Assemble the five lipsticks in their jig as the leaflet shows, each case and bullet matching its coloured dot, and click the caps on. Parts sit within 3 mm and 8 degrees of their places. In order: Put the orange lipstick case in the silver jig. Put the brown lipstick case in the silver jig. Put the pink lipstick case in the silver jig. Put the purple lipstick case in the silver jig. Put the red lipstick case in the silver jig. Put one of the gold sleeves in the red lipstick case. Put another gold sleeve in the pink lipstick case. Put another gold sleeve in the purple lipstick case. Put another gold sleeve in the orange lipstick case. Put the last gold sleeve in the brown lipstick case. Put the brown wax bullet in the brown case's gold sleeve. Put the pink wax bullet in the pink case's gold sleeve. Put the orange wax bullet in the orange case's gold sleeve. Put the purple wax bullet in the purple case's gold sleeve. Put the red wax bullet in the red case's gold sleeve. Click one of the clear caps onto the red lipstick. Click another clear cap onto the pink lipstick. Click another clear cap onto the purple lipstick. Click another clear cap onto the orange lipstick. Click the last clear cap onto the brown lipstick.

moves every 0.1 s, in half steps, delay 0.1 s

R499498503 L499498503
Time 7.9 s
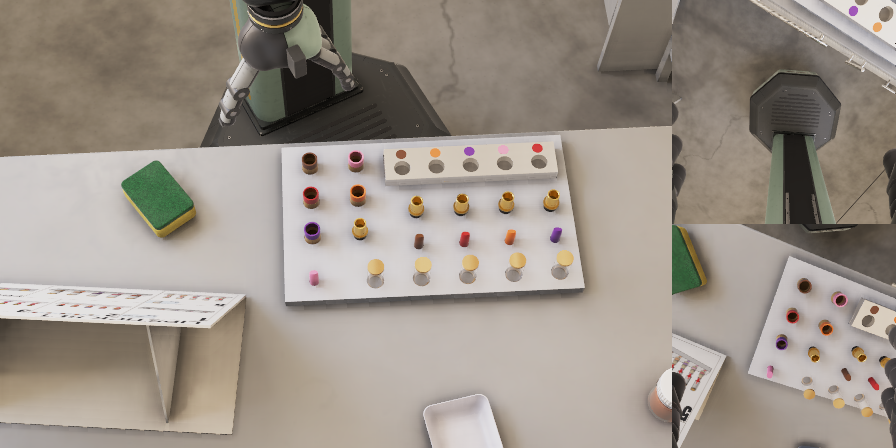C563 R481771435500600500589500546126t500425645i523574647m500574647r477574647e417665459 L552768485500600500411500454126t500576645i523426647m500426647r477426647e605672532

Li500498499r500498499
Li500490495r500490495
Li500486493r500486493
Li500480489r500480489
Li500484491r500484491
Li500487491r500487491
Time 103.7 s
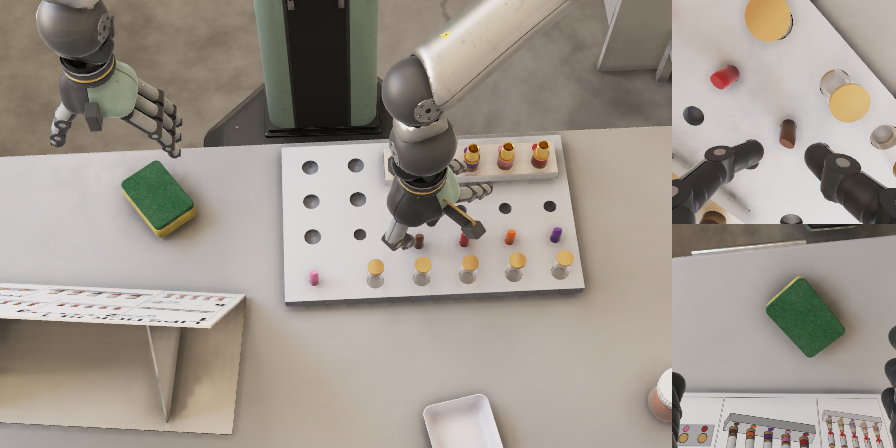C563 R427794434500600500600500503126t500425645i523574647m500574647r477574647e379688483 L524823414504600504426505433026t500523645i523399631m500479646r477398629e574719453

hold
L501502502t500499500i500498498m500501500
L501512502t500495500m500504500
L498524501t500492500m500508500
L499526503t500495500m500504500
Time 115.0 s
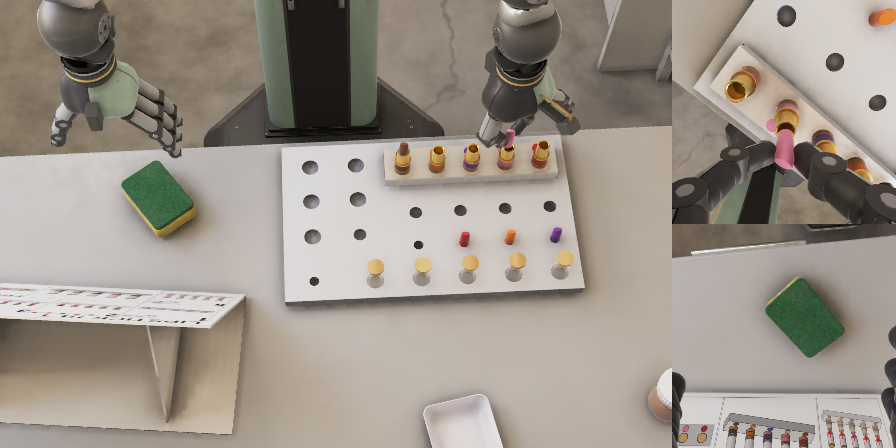C563 R427794434500600500600500503126t500425645i523574647m500574647r477574647e379688483 L554810443504600504422505438008t500514645i523416642m500488646r477416642e606707480

L499498503
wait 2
L501500502
L503502501
hold
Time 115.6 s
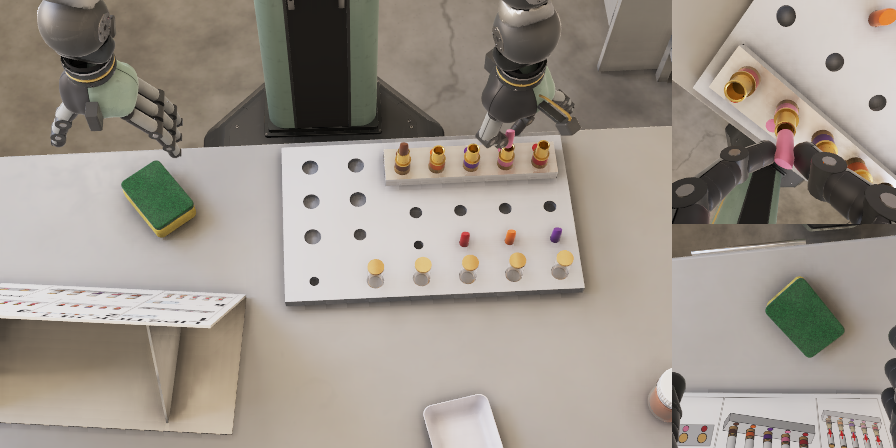C563 R427794434500600500600500503126t500425645i523574647m500574647r477574647e379688483 L555811443504600504422505438008t500514645i523416642m500488646r477416642e606707480

L501502502
L500504504
L500506504
L501508502
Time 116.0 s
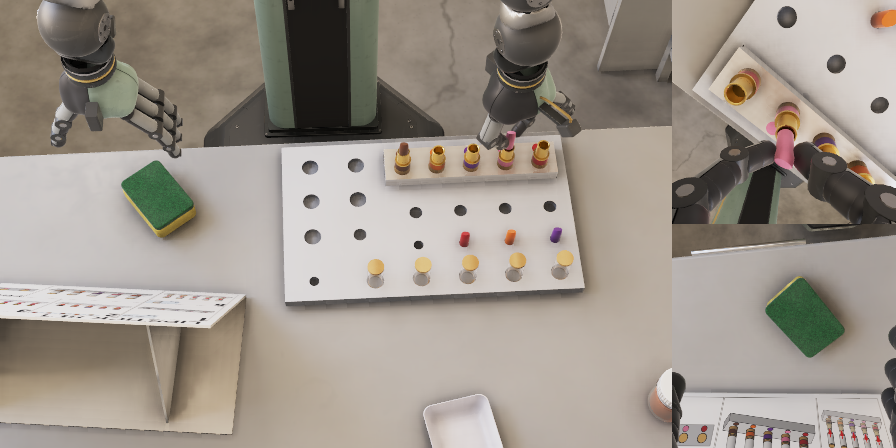C563 R427794434500600500600500502126t500425645i523574647m500574647r477574647e379688483 L555812444504600504422505438008t500514645i523416642m500488646r477416642e606708480

L501510502
L499512503
L499514503
L499512503
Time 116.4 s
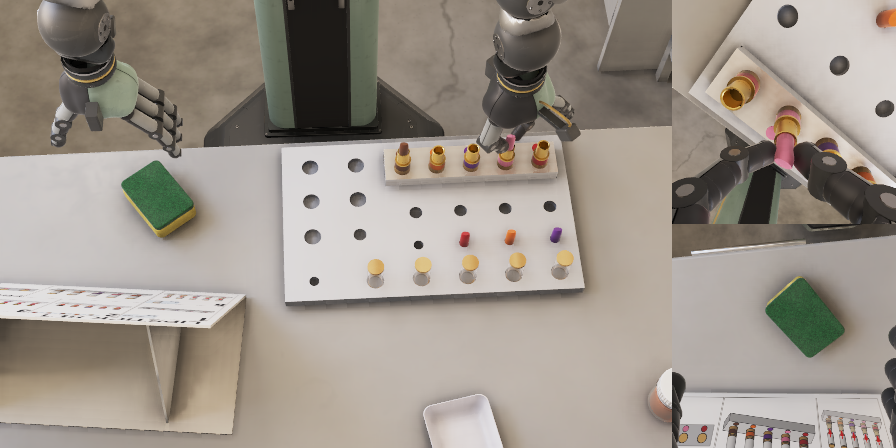C563 R427794434500600500600500503126t500425645i523574647m500574647r477574647e379688483 L555814444504600504422506438008t500514645i523416642m500488646r477416642e606709479

L501508502e503514493
L501504502
hold
hold
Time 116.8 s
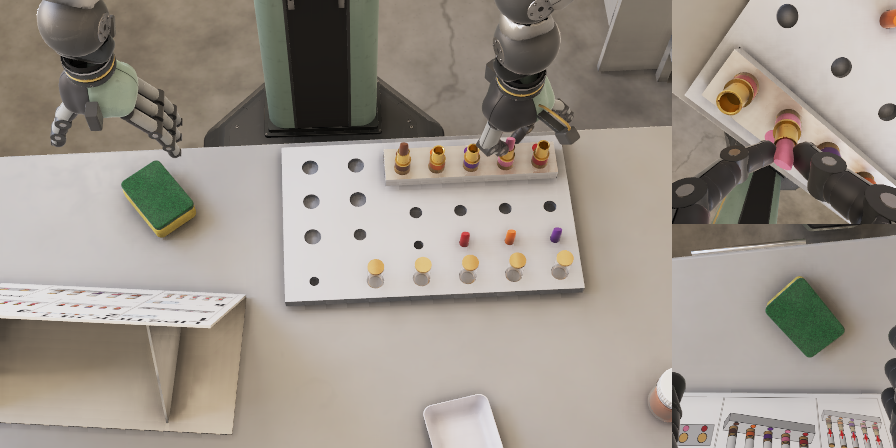C563 R427794434500600500600500503126t500425645i523574647m500574647r477574647e379688483 L555816443504600504422505438008t500514644i523416642m500488646r477416642e607711479

L498500501t500498499m500503499
L499498503t500501500m500501500
L499498503m500499500
Lt500501500
L498490501t500501500m500499500
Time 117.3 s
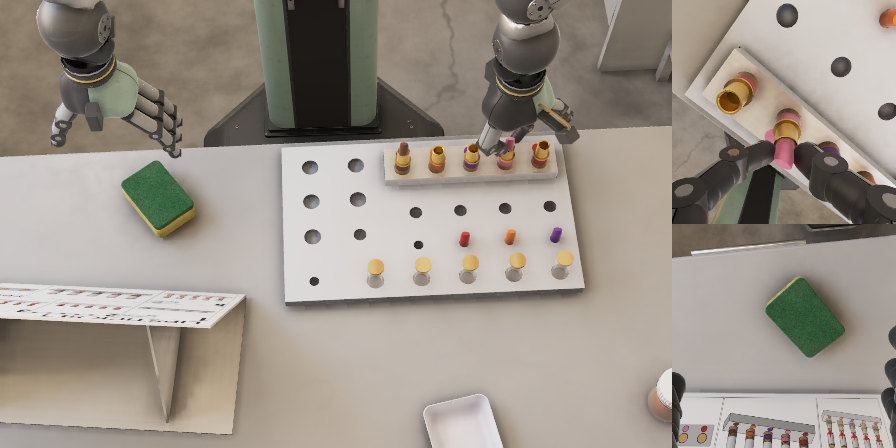C563 R427794434500600500600500503126t500425645i523574647m500574647r477574647e379688483 L555816444504600504422505438011t500515645i523416642m500487646r477416642e607711479

L498478501t500502500m500499500
L498462501t500505500i500499499m500495500r500499499
L500446500t500507500i500490494m500493500r500490494
L501428497500498500500i500486491r500486491
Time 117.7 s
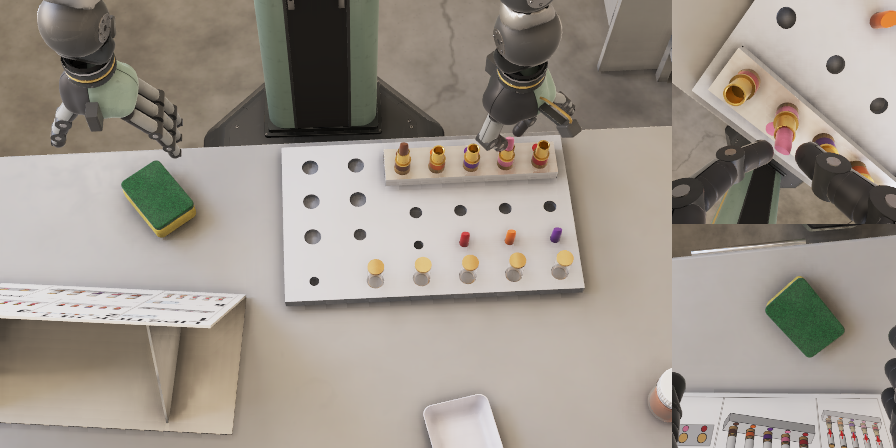C563 R427794434500600500600500503126t500425645i523574647m500574647r477574647e379688483 L555808443504600503422505438018t500519645i523414641m500483646r477414641e607708481

L500414488i500486491r500486491
L500412474500498500500i500490493r500491493e481458512
L501418460500498500500i500494495r500494495e465448505
L500444448i500497497e455452493
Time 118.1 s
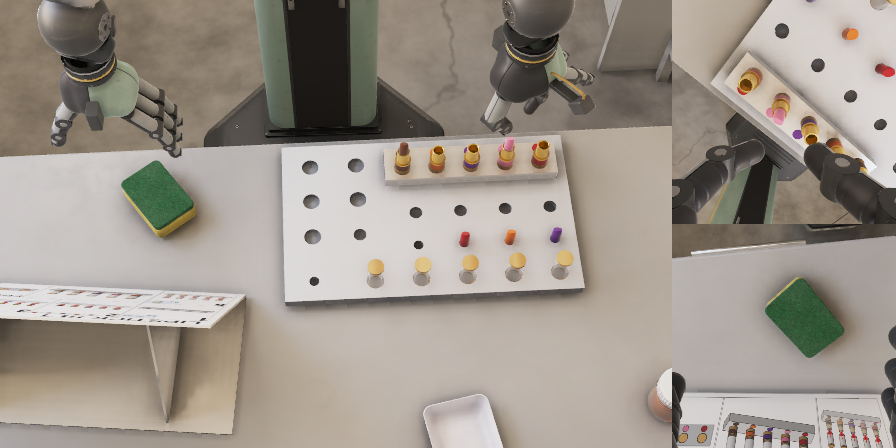C563 R427794434500600500600500502126t500425645i523574647m500574647r477574647e379688483 L555790438504600503423505436025t500522645i523399630m500479646r477400631e604699485

L501474438500498500500i500499499e456472476
L500510436
L501542438500496500500i500498498
L502572447i500496496
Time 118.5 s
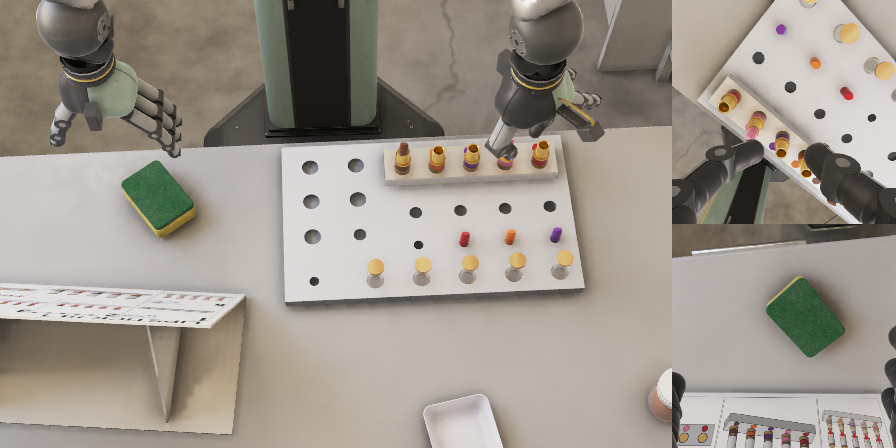C563 R427794434500600500600500503126t500425645i523574647m500574647r477574647e379688483 L555791424504600504424505435025t500523645i523400632m500479647r477398630e596697478

L499588458
L498596471497498499500i500496496
L499592479497496499500e499564461
L500580488e503566467
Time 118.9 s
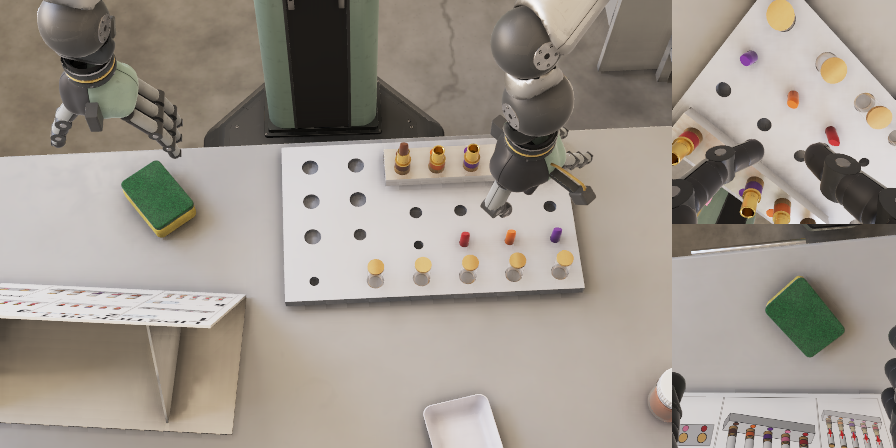C563 R427794434500600500600500503126t500425645i523574647m500574647r477574647e379688483 L554811416504600504425506434026t500523645i523401632m500479647r477398630e593709468

L501566494e509562477
L500544500
L500530504
L500514504
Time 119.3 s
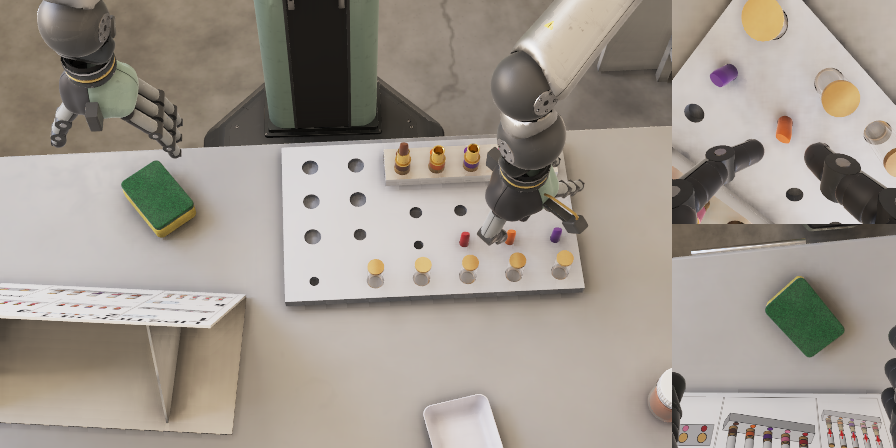C563 R427794434500600500600500503126t500425645i523574647m500574647r477574647e379688483 L555822415504600504426505433026t500523645i523401632m500479647r477398630e594718464

hold
hold
L499498503500498500500
hold
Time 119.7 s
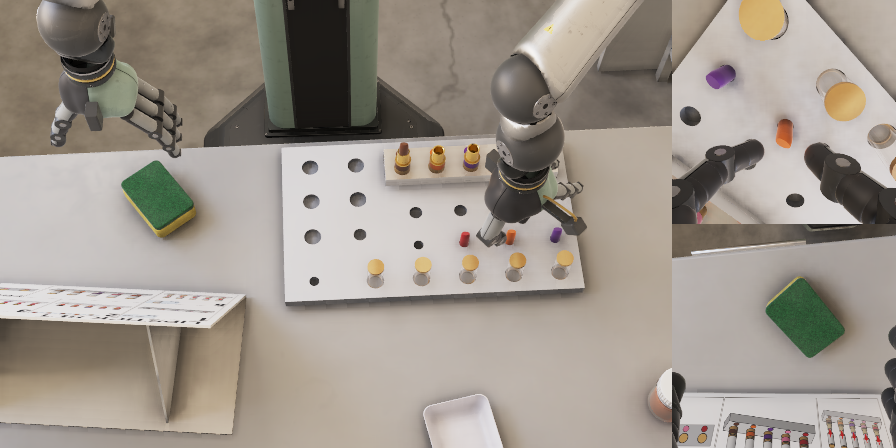C563 R427794434500600500600500502126t500425645i523574647m500574647r477574647e379688483 L554823415504600504426505433026t500523645i523401632m500479647r477398630e594718464

hold
L501512502t500499500i500496497m500502500
L503524501t500495500m500505500
L502524503t500492500
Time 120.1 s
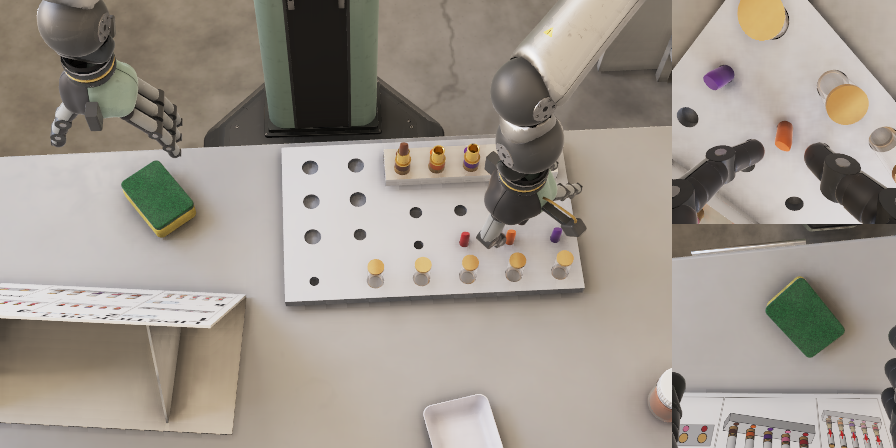C563 R427794434500600500600500503126t500425645i523574647m500574647r477574647e379688483 L555826415504600504426505433023t500522645i523399631m500481647r477398630e594720464

L501518502t500495500m500505500
Lt500495500m500505500
L499502503t500495500m500505500
Lt500498500i500501500m500503499
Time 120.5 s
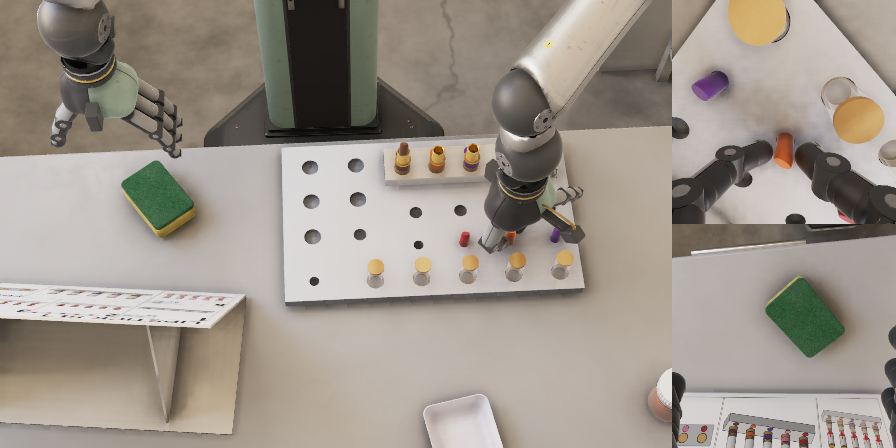C563 R427794434500600500600500503126t500425645i523574647m500574647r477574647e379688483 L555828415504600504426505433011t500515645i523397629m500486647r477398630e594721463

L499496503t500495498i500504503m500507497r500505504
L501488502i500506505r500506505
L502476503t500495498i500506505m500507497r500506505
L497460507500502500500i500506505m500507498r500506505
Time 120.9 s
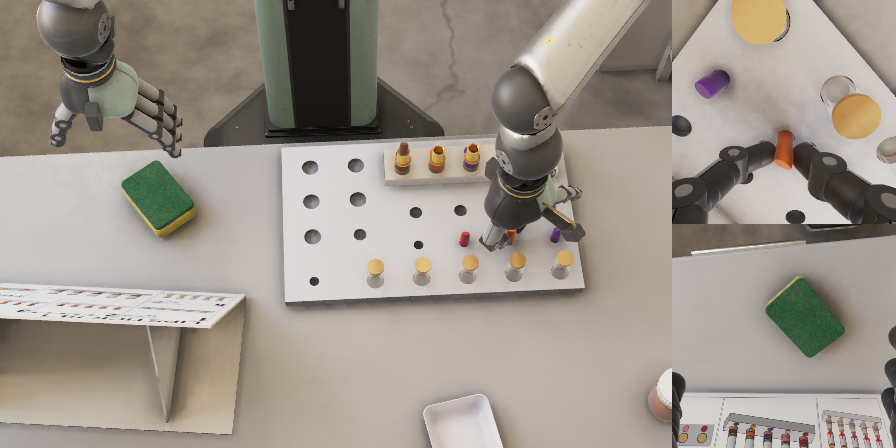C563 R427794434500600500600500503126t500425645i523574647m500574647r477574647e379688483 L555826415504600504426505433008t500514644i523403633m500488646r477403634e594720464

L490446514i500506505r500506505
L476438529500504500500i500507505r500507505
L462440545500504500500i500506504r500504503
L452452559500504500500i500503502r500501500
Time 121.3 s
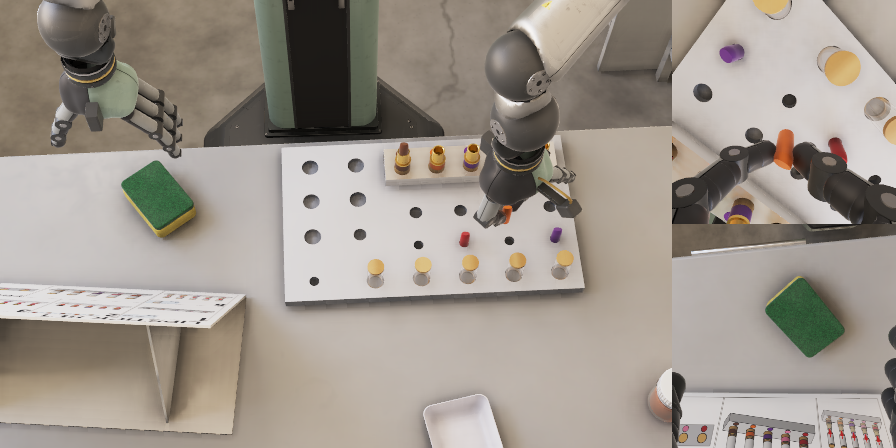C563 R427794434500600500600500502126t500425645i523574647m500574647r477574647e379688483 L550814421504600503425505434008t500514644i523410639m500488646r477410639e596714467

L443464567500504500500i500503502r500501500
L441478568500506500500e486480500
L445488563r500504502
L453496553503502501500r500505503
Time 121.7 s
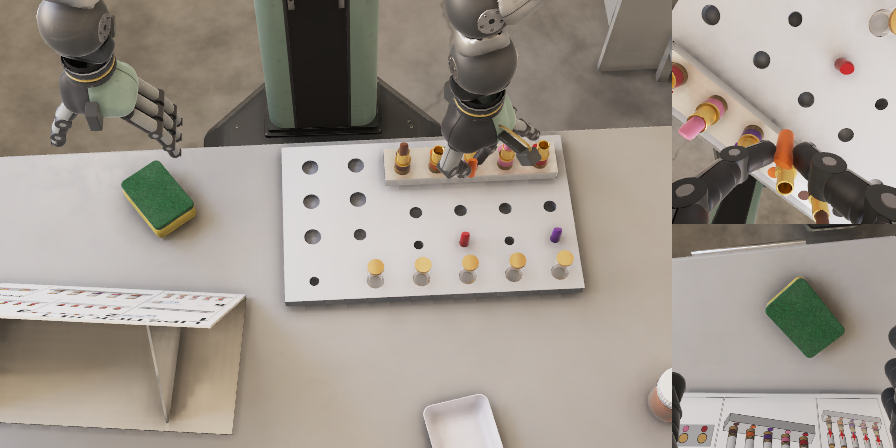C563 R427794434500600500600500502126t500425645i523574647m500574647r477574647e379688483 L540809433504600502422505437008t500514644i523412640m500488646r477411639e595710468

L459502544503502501500
L471506533
L482508523
L490506514
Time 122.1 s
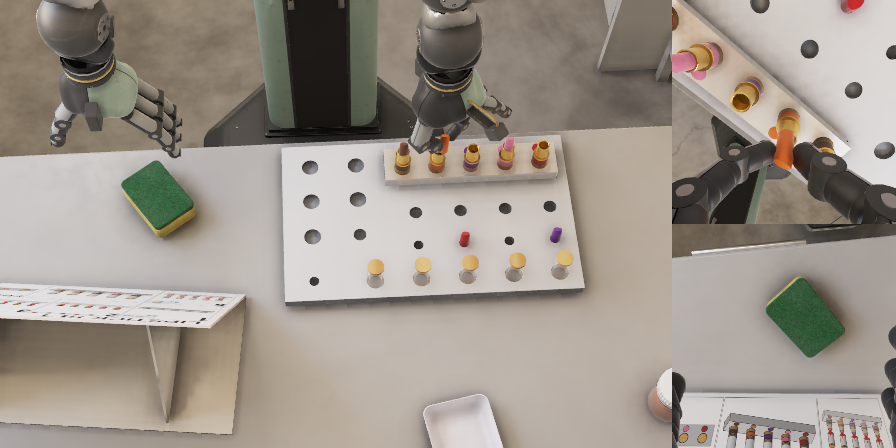C563 R427794434500600500600500503126t500425645i523574647m500574647r477574647e379688483 L532810442504600503422505438008t500514644i523413641m500488646r477415642e591709466

L497504507
hold
hold
hold
L501500502
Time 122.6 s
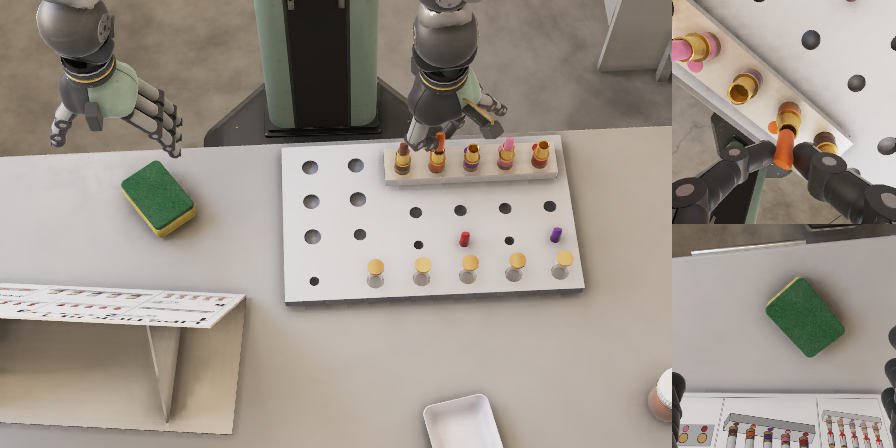C563 R427794434500600500600500503126t500425645i523574647m500574647r477574647e379688483 L531810442504600504422505438008t500514644i523413641m500488646r477415642e591710466

hold
L501502502
L501504502
L501504502
L501504502
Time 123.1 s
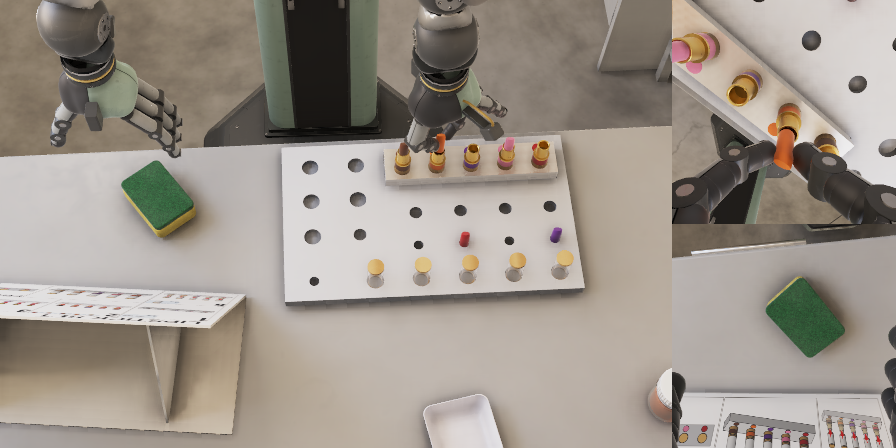C563 R427794434500600500600500502126t500425645i523574647m500574647r477574647e379688483 L531811442504600504422505438008t500514644i523413641m500488646r477415642e591710465

L499508503
L499510503
L499512503
L501512502
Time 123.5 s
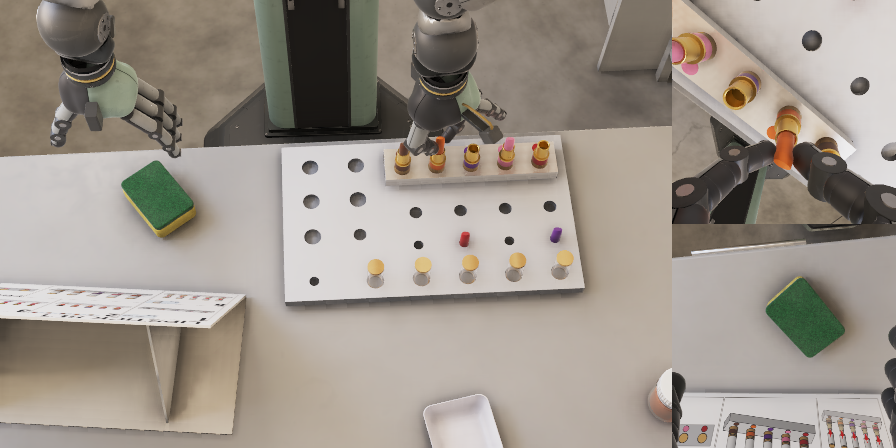C563 R427794434500600500600500502126t500425645i523574647m500574647r477574647e379688483 L531814442504600504422505438008t500514644i523413641m500488646r477415642e591712465

L501510502
L501508502
hold
hold
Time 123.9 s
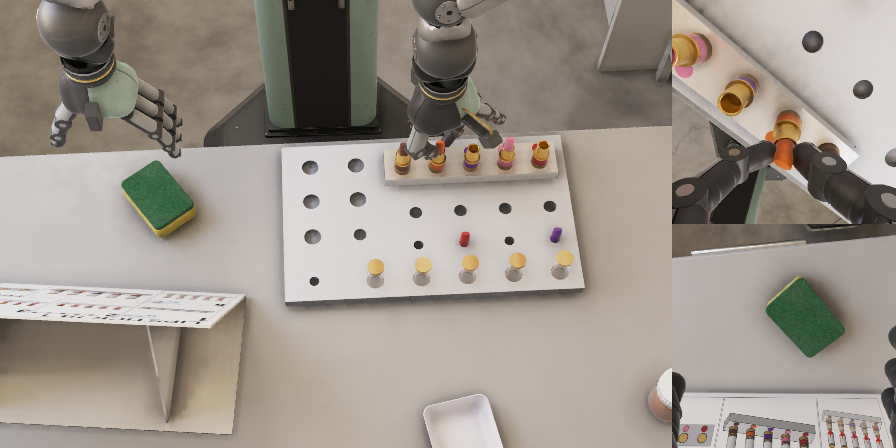C563 R427794434500600500600500503126t500425645i523574647m500574647r477574647e379688483 L531815442504600504422505438008t500514644i523413641m500488646r477415642e591713464

Lt500497499m500505498
L499498503t500499500m500502500
Lt500501500m500499500
L501498502
L501492502t500501500m500499500
L503486501t500501500m500499500
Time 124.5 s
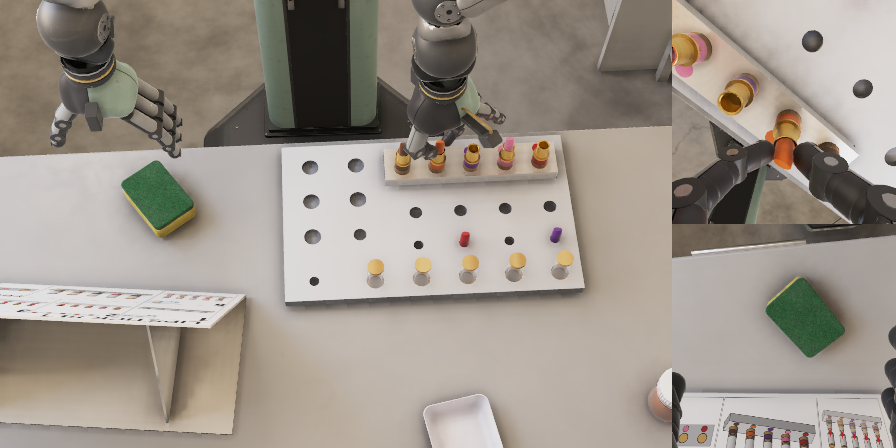C563 R427794434500600500600500502126t500425645i523574647m500574647r477574647e379688483 L531815442504600504422505438011t500515645i523413641m500486647r477415642e591713464

L515488493t500503500m500497500
L528492485t500507500i500495497m500493500r500494496
L545498474i500490493r500488492e521498515
L559502465500498500500i500490493r500487491
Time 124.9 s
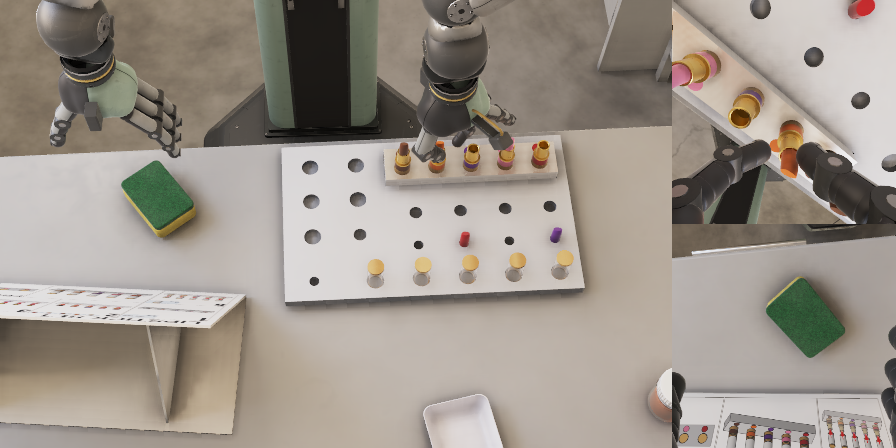C563 R427794434500600500600500503126t500425645i523574647m500574647r477574647e379688483 L537813439504600504422505438021t500520645i523408638m500481647r477411639e594712467

L569506459500496500500r500489492
L577510454500496500500i500494494r500492494
L582512451498496501500i500495496
L578514448497496499500r500497497
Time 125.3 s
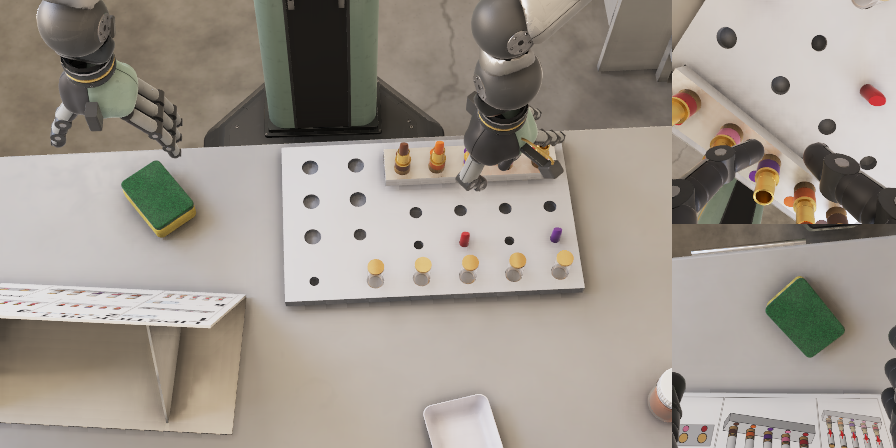C563 R427794434500600500600500502126t500425645i523574647m500574647r477574647e379688483 L553815428503600504424505436025t500522645i523402633m500479647r477399630e601715471

L572516453499496498500
L562516459499496498500i500496496r500499499e501508497
L551518465i500497497
L541518472499498498500
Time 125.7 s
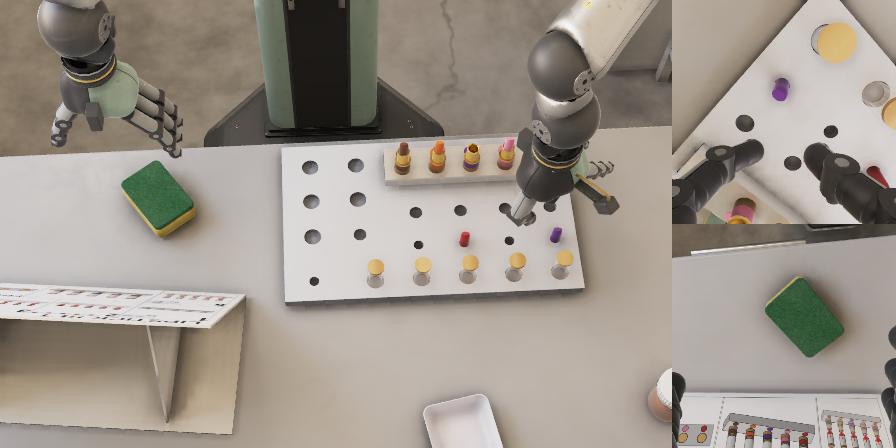C563 R427794434500600500600500502126t500425645i523574647m500574647r477574647e379688483 L567820418503600504425505434025t500522645i523400631m500479647r477397629e602717471

L526518486i500498498
L515516493
L506508498
Li500496496
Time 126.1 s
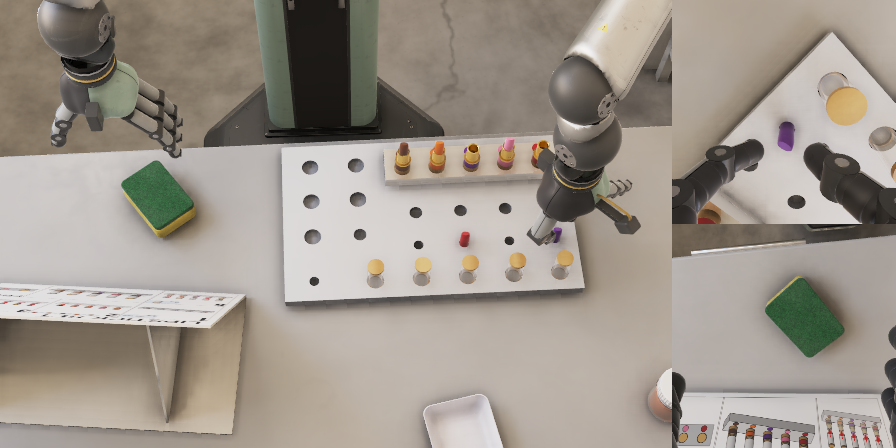C563 R427794434500600500600500503126t500425645i523574647m500574647r477574647e379688483 L571823415504600504426506433025t500522645i523401632m500479647r477397629e602719470

Li500496496
hold
L498500501t500499500i500497497m500502500
L497510502t500495500m500505500
L496522505498498501500t500492500
L498522504t500496500m500505500e504526495
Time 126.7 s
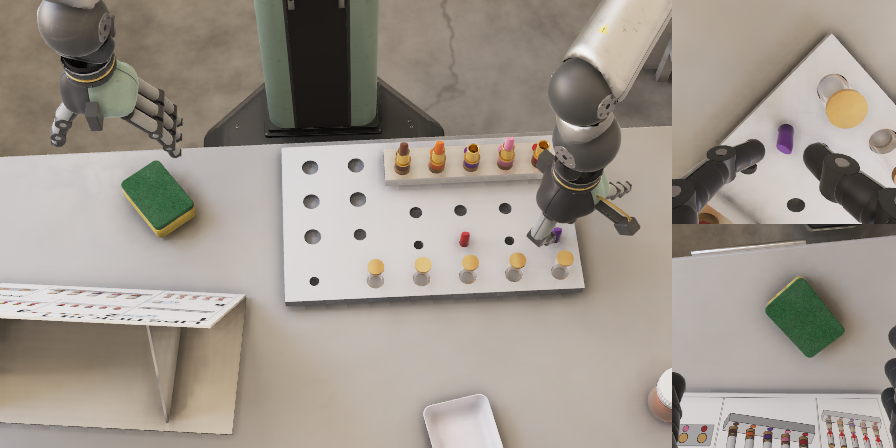C563 R427794434500600500600500503126t500425645i523574647m500574647r477574647e379688483 L570825415504600504426505433021t500520645i523401632m500482647r477397629e602721470

L498516504t500496500m500505500e504528495
L499508503t500496500m500505500
Lt500497499i500497497m500504498r500501501
Lt500499500m500501500r500500501
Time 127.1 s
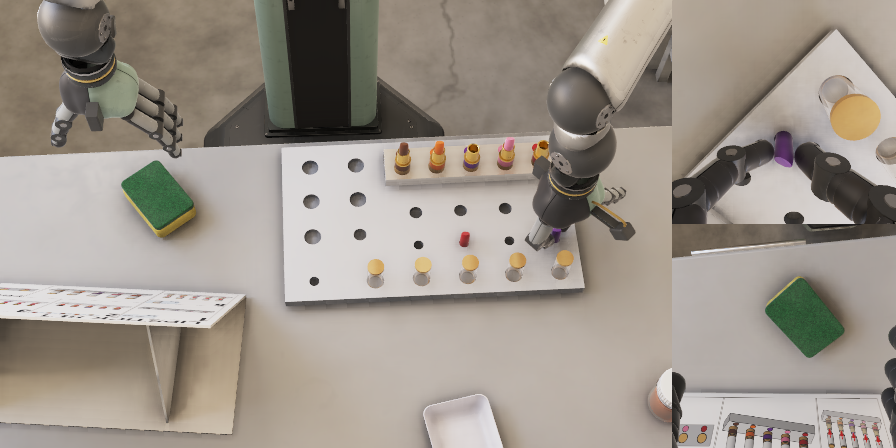C563 R427794434500600500600500503126t500425645i523574647m500574647r477574647e379688483 L570828415503600503426505433011t500515645i523401632m500487647r477397629e604724470

Lt500499500m500504499
L499488503t500496499i500499499m500508498r500504503
L499476506i500502501m500508497r500506505
L491462513500502500500t500495498i500503502r500506505
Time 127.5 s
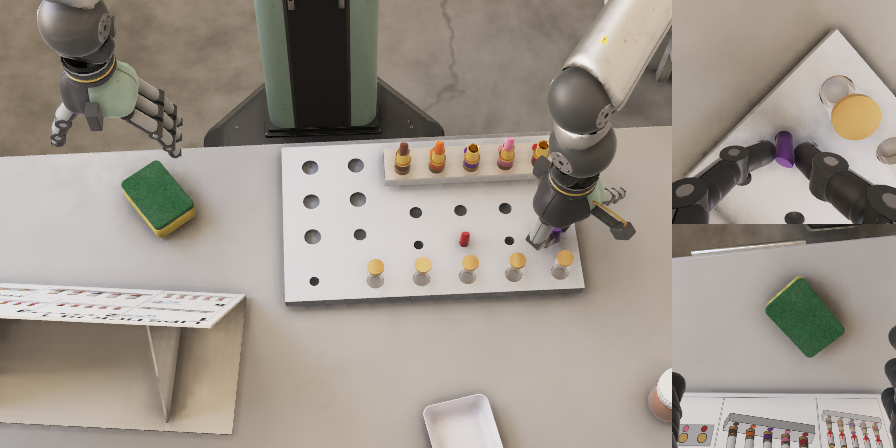C563 R427794434500600500600500503126t500425645i523574647m500574647r477574647e379688483 L570826415503600503426505433009t500515645i523403634m500488646r477401632e604723471

L481452522i500503502r500503503
L463446535500502500500r500502501e497464511
L448450552502504499500i500499499e494462509
L437456561502506499500r500502501
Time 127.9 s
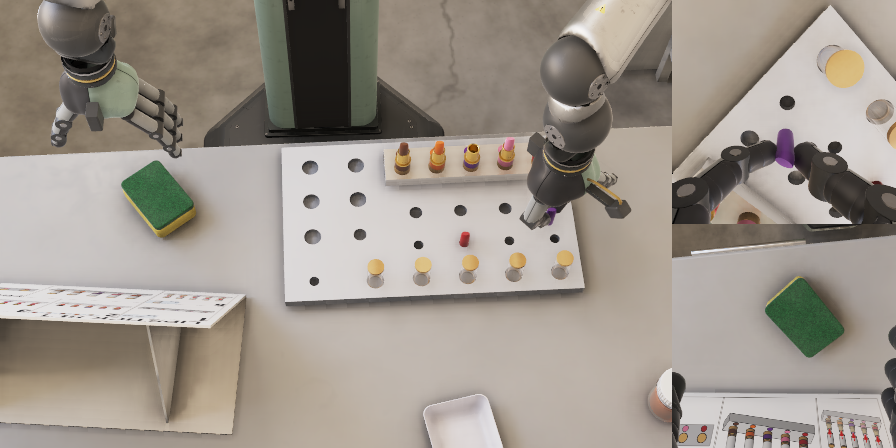C563 R427794434500600500600500503126t500425645i523574647m500574647r477574647e379688483 L565816421503600503425504434008t500514644i523410640m500488646r477407637e604716474

L433462563r500505503
L437470561500504500500
L442480558500504500500r500505503
L451488550501504502500r500504502
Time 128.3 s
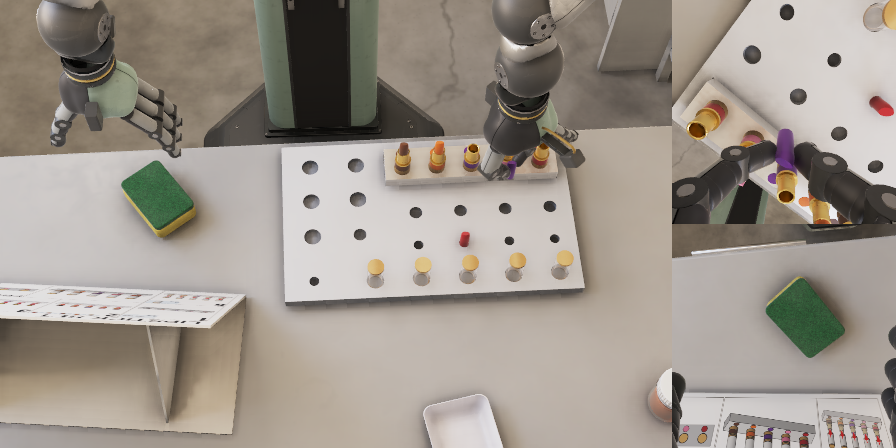C563 R427794434500600500600500502126t500425645i523574647m500574647r477574647e379688483 L552810433504600503423505436008t500514644i523412640m500488646r477411639e604713474

L460494542
L471500530
L479508520
L490508511
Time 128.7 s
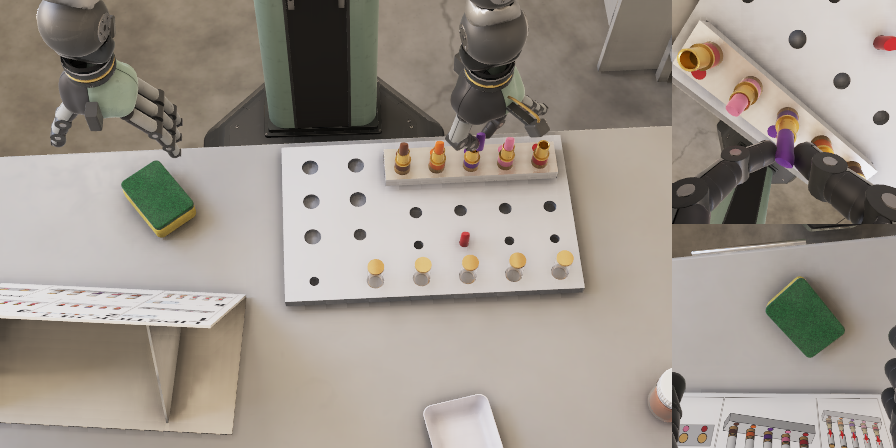C563 R427794434500600500600500503126t500425645i523574647m500574647r477574647e379688483 L543809442504600503422505437008t500514644i523412641m500488646r477415641e601712473

L498504504
hold
L501500502500502500500
hold
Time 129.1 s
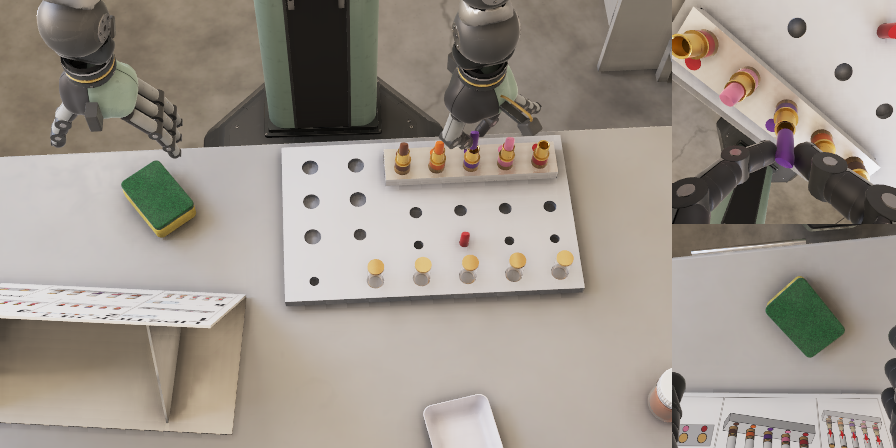C563 R427794434500600500600500503126t500425645i523574647m500574647r477574647e379688483 L543810443504600503422505438008t500514644i523412641m500488646r477415641e601713472

hold
L499500503
hold
L501504502
L501506502
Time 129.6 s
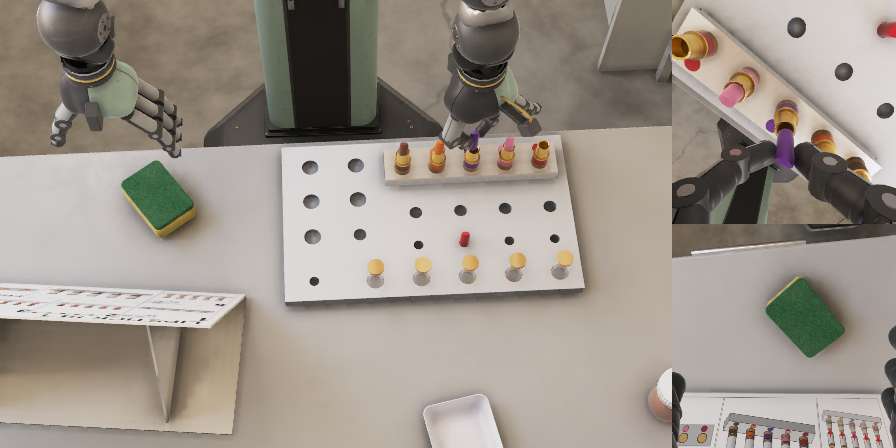C563 R427794434500600500600500503126t500425645i523574647m500574647r477574647e379688483 L543811443504600503421505438008t500514644i523412641m500488646r477415641e601713472

L500506504
L500506504e496498498
L501508502
L501508502
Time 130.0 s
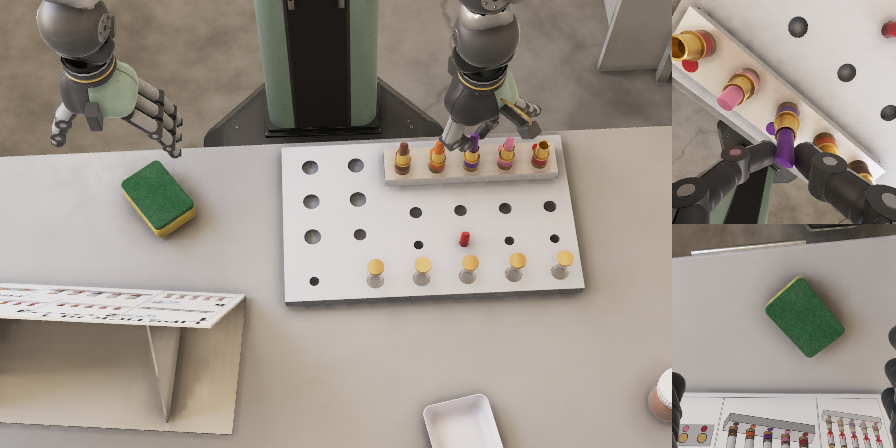C563 R427794434500600500600500502126t500425645i523574647m500574647r477574647e379688483 L543812443504600503421505438008t500514644i523412641m500488646r477415641e601713472

L501510502
L502512503
L502512503
L499508503
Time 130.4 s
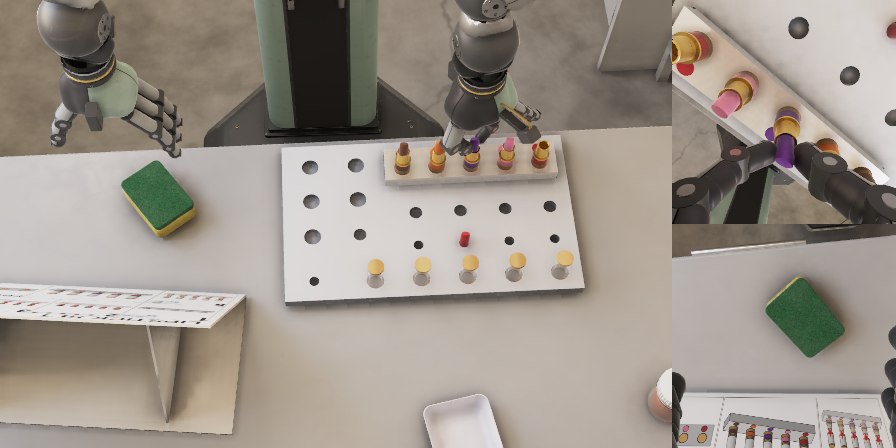C563 R427794434500600500600500502126t500425645i523574647m500574647r477574647e379688483 L543815443504600503421505438008t500514644i523412641m500488646r477415641e601715471

hold
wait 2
Lt500498499i500498499m500503499
L501498502t500499500i500499500m500501500
Lt500501500m500499500
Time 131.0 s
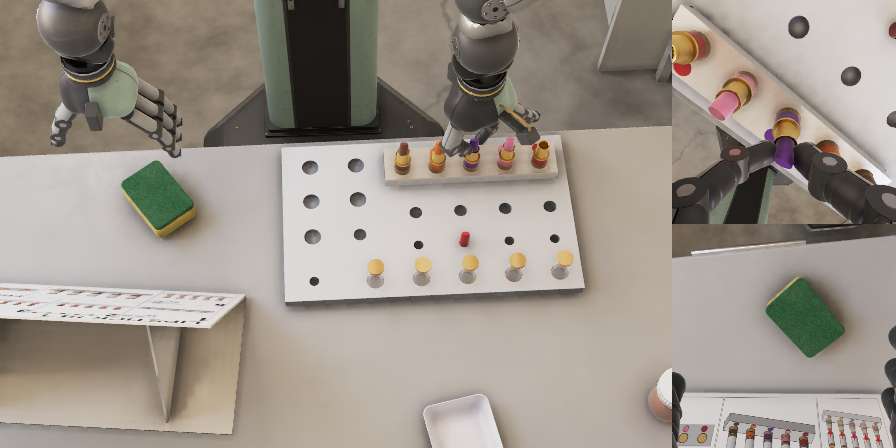C563 R427794434500600500600500503126t500425645i523574647m500574647r477574647e379688483 L543815443504600503421505438008t500514644i523412641m500488646r477415641e601715471

Lt500501500
L499490503t500502500m500499500
L498478501t500502500m500499500
L500462500500498500500t500505500m500495500r500499499
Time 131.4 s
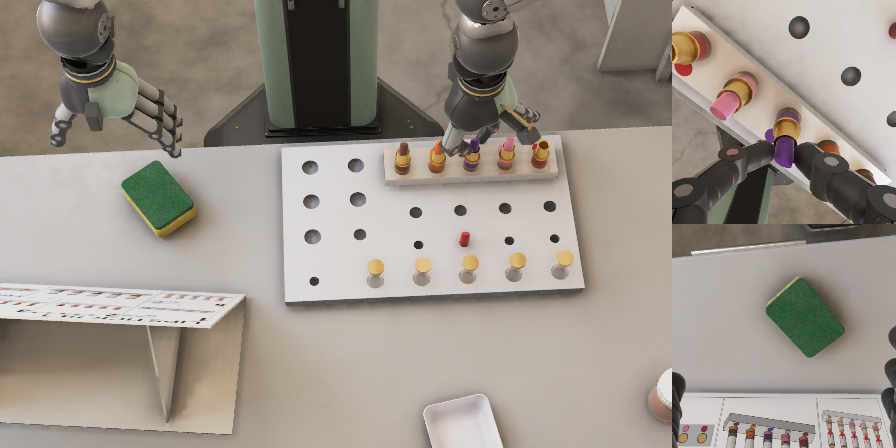C563 R427794434500600500600500502126t500425645i523574647m500574647r477574647e379688483 L543814443504600503421505438012t500516644i523413641m500486647r477415641e601714472

L500448500t500507500i500493495m500493500r500491494e493458516
L498430497t500505500i500491493r500489493e485442521
L496418490500498500500t500504500i500492495r500490493e483442522
L495416477i500489491r500492494e473438521
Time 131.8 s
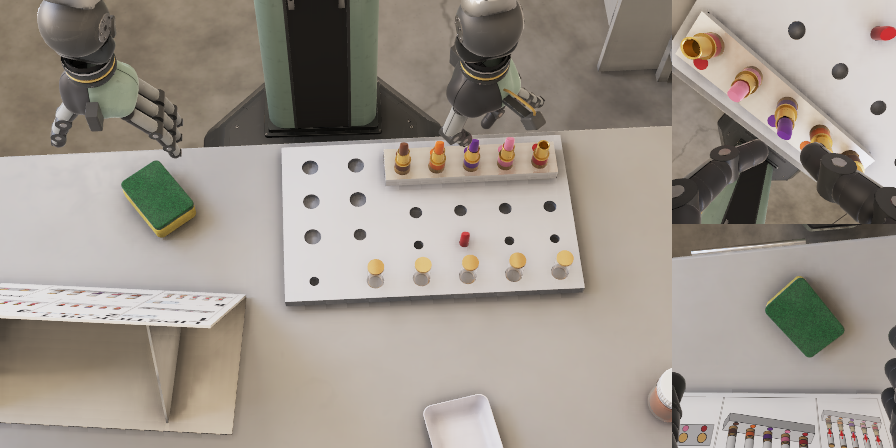C563 R427794434500600500600500503126t500425645i523574647m500574647r477574647e379688483 L543801442504600503422505437023t500521645i523409639m500480647r477407636e600703476

L494420464500498500500r500493495e464442513
L493442448i500493494r500494495
L493474440502498499500i500495496
L494510435502496499500
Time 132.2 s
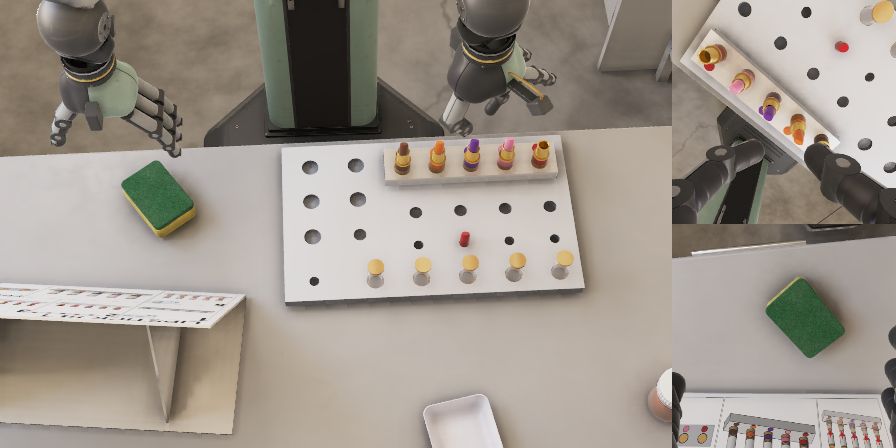C563 R427794434500600500600500502126t500425645i523574647m500574647r477574647e379688483 L541787433504600503423505436025t500523645i523400631m500479647r477399630e592695476

L496542437
L496572446498498501500
L496588455497496499500
L497594469
